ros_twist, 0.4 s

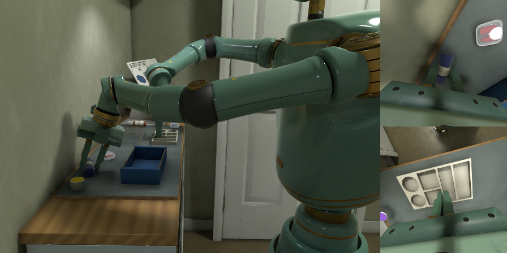R 522 -241 27, 0 0 -100, 1 100 0, 2. L 680 55 32, 34 11 -93, -88 -31 -36, 27. Base. Camera 424 818 349, -1 -96 -26, -100 1 1

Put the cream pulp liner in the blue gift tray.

right_twist: {linear: {x: 0.002, y: 0.002, z: 0.025}, angular: {x: 0.00, y: 0.00, z: 0.00}}
right_gripper: {position: 0.004}
left_twist: {linear: {x: -0.007, y: 0.000, z: 0.028}, angular: {x: 0.01, y: 0.03, z: 0.00}}
left_gripper: {position: 0.023}
cmd_vel: {linear: {x: 0.000, y: 0.000}, angular: {z: 0.000}}
